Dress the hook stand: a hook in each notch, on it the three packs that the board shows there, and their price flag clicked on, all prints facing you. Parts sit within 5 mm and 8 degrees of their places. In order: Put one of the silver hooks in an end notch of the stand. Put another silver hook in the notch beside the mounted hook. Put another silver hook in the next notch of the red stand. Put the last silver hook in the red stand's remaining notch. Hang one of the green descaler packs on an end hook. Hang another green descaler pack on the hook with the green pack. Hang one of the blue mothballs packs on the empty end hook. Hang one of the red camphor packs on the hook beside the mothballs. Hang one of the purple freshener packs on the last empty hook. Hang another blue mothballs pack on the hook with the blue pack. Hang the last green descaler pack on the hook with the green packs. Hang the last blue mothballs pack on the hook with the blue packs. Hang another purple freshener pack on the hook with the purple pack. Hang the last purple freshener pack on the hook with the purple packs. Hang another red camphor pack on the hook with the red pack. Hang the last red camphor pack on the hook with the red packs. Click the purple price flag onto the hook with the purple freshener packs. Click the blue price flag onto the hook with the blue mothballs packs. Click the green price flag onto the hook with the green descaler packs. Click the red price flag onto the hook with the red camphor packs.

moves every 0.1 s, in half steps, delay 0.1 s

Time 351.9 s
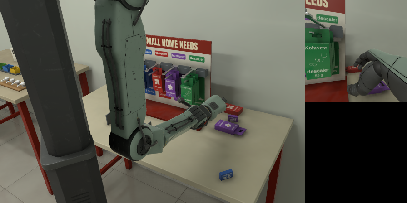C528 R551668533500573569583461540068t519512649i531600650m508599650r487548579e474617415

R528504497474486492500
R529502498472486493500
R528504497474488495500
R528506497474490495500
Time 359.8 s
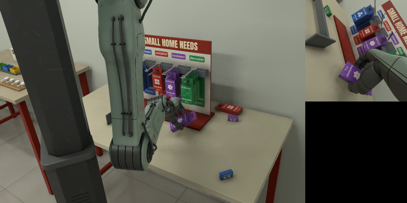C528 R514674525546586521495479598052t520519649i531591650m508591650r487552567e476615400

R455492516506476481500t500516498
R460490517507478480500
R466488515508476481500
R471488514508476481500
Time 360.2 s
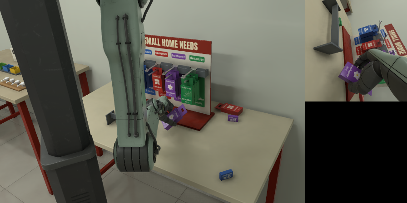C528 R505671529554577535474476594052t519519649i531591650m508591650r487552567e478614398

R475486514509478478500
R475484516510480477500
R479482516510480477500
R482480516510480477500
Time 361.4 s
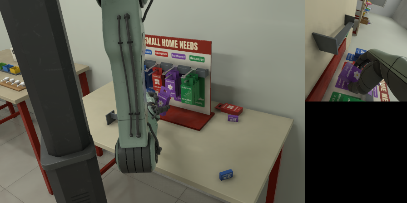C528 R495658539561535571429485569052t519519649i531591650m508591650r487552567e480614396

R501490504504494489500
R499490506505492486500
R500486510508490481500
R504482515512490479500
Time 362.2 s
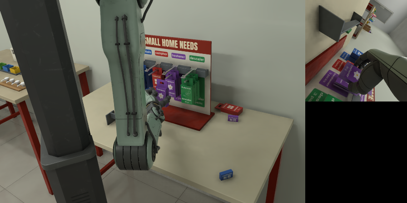C528 R497651545558509581419498559052t519519649i531591650m508591650r487552567e478615400

R514496522
R512496516
R505498506
hold
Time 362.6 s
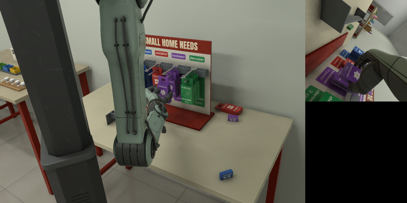C528 R500649549558505582418500558052t519519649i531591650m508591650r487552567e478616404

R500500500
hold
hold
hold
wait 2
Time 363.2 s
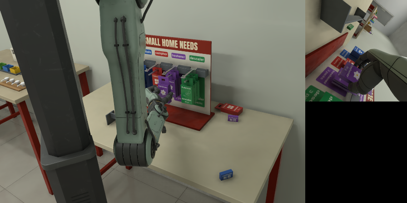C528 R500649549558506581418500558052t519519649i531591650m508591650r487552567e478616405

hold
R501500502
R504502505
R504502509
R506500511501498502500
R504500509
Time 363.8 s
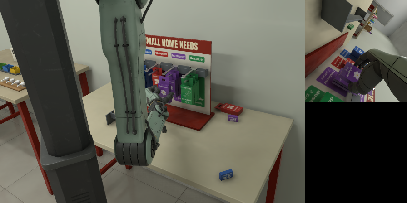C528 R500650550558506581418500558052t519519649i531591650m508591650r487552567e478616406

R506500508500500500500
R506500508
R506500508
R506500508
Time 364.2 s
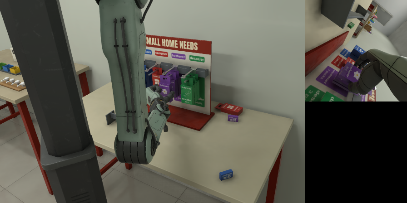C528 R502650552557505582418499557052t519519649i531591650m508591650r487552567e478616408

R506500511
R506500511
R506500508
R506500508
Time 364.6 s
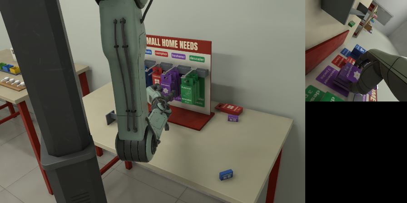C528 R503650555557505582418499557052t519519649i531591650m508591650r487552567e478617410

R507500510
R507500510
R506498508
R506498508
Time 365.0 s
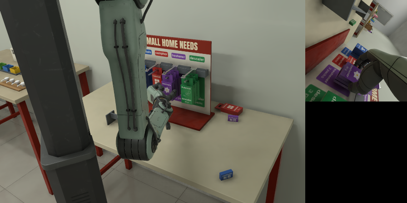C528 R504650557557505582418499557052t519519649i531591650m508591650r487552567e478617413

R506500508
R504500509
R505502506
R502506503
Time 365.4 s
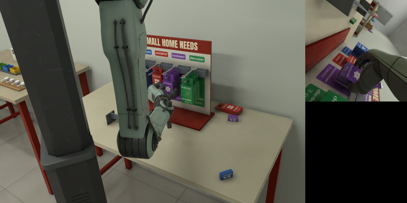C528 R506650558557505582418499557052t519519649i531591650m508591650r487552567e479617415

hold
hold
hold
hold
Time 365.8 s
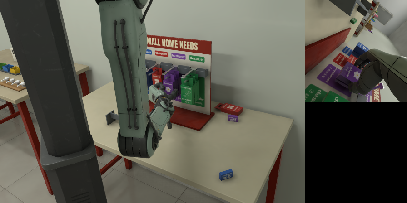C528 R506651559557506582418499557052t519519649i531591650m508591650r487552567e479617415

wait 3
Rt501517497m500493499
Rt501509499i500496500m500496500
Rt500501500i500499500m500499500
Rt500499500i500500499m500500499
Rt500499500i500501500m500500499
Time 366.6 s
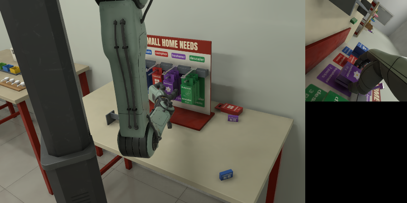C528 R506651559557506582418499557054t519518649i531591650m508592650r487552567e479617415

Rm500501500
Rt500499500i500501500m500501500
Rt500496500i500504500m500505500
Rt500494500i500506500m500506500r500498505
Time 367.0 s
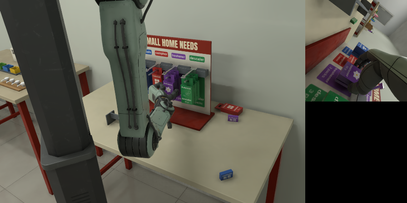C528 R506651559557505582418499557058t520516649i531593650m508593650r487552567e479617415

Rt500497500r500496508
Rr500498509
Rt500501500r500499507
Ri499500500
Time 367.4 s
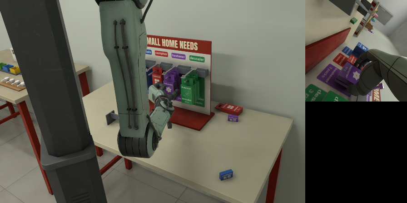C528 R506651559557505582418499557067t520513649i531599650m508599650r487549576e479617415

Rr500500502
Rr500500501
Rr500500501
R497502492t500498500i500502500m500502500
R487502480
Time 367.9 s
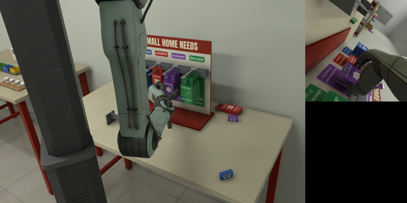C528 R506651559557505582418499557066t520513649i530599650m508599650r487548579e479617415

R476502465
R467502452
R467500450499502506500
R475504456497504510500
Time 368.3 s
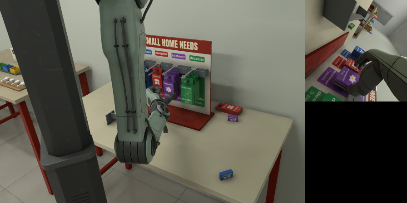C528 R500651550557506582418499558070t519512649i530600650m508600650r487548580e478616408

R485508464494506512500
R493512470490510517500
R501514474490512523500
R510514477490514523500
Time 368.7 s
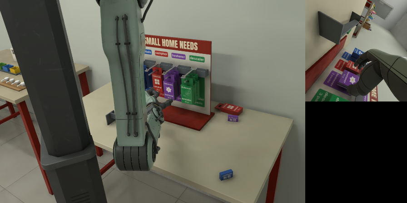C528 R497654542561518577423493563070t519512649i530601650m508600650r487548580e478615399

R514512482492512519500
R510510490494508512500
R508506494496506505500
R506504495498504504500
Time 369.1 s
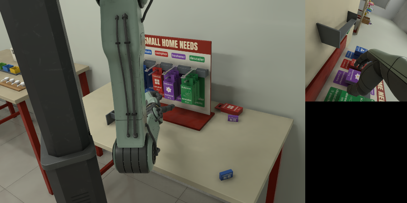C528 R500657539564530571429487569070t519512649i530601650m508600650r487548580e478614396

R505504496498504504500
R503504498498502504500
R503504498498502504500
R505506496498504504500
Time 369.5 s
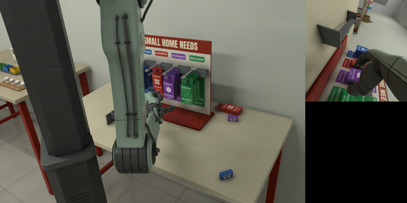C528 R500658538564533569431486571070t519512649i530601650m508600650r487548580e478614396

R506504495498504504500
R506504495498504504500
R505504496498504504500
R505504496498504504500
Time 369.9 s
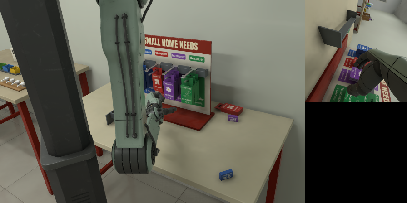C528 R502659537565537567433485573070t519512649i530601650m508600650r487548580e478614395

R505504496498506504500
R513512490496512508500
R528522484494518515500e499500498
R536526481492522519500
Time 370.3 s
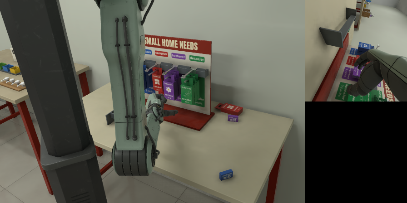C528 R505662534567544560441483579070t520512649i530601650m508600650r487548580e478615395

R544532482491526522500
R547532480491526522500
R549526476492526519500
R551524475492526519500
